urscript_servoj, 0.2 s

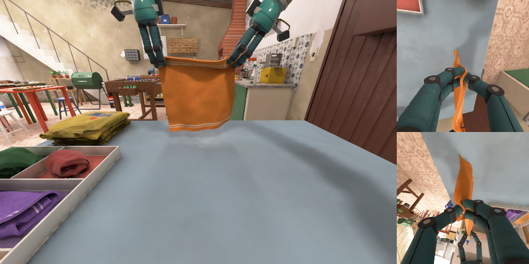R joints 95 42 -59 49 -75 74 26, 674 -104 271, 26 52 -81, -96 7 -26, 0, tips 0 -8 144, 12 8 145, -12 8 146. L joints 108 35 -81 43 -80 80 31, 673 115 270, 27 -12 -96, 96 1 27, 0, tips 0 7 146, 12 -5 148, -12 -6 147. Torso joints 481. Base. Head 0 24. Camera 201 0 249, 91 0 -41, 0 -100 0
servoj([1.6582, 0.7290, -1.0312, 0.8519, -1.3086, 1.2921, 0.4494]) # right
rq_move(255) # right
set_thumb([0.000, -0.008, 0.144]) # right
set_index([0.012, 0.008, 0.145]) # right
set_middle([-0.012, 0.008, 0.146]) # right
servoj([1.8930, 0.6093, -1.4117, 0.7538, -1.3892, 1.3975, 0.5474]) # left
rq_move(255) # left
set_thumb([0.000, 0.007, 0.146]) # left
set_index([0.012, -0.005, 0.148]) # left
set_middle([-0.012, -0.006, 0.147]) # left
set_torso([0.481])
set_base([0.000, 0.000, 0.0000])
set_head([0.0000, 0.4215])

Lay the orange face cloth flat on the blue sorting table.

servoj([1.6105, 0.7802, -1.0353, 0.9811, -1.3220, 1.2485, 0.5075]) # right
rq_move(254) # right
set_thumb([0.000, -0.002, 0.141]) # right
set_index([0.012, 0.003, 0.143]) # right
set_middle([-0.012, 0.003, 0.143]) # right
servoj([1.8638, 0.6787, -1.4215, 0.9201, -1.4096, 1.3502, 0.6370]) # left
set_thumb([0.000, -0.007, 0.140]) # left
set_index([0.012, 0.006, 0.142]) # left
set_middle([-0.012, 0.004, 0.143]) # left
